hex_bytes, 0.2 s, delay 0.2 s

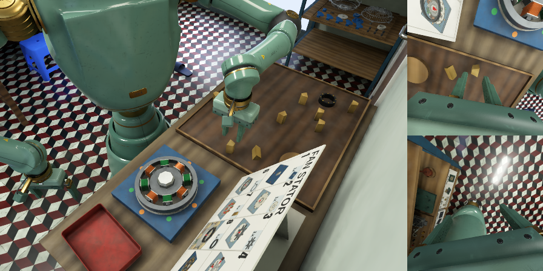R -467 804 442, 0 100 0, -100 0 1, 108. L 89 580 513, 1 100 0, -84 1 54, 34. Base. Camera 1491, 1 75 66, 100 -1 0

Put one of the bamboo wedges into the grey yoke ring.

8008008008008008000557FD7F682E7FC7FD7F6B0B800800800
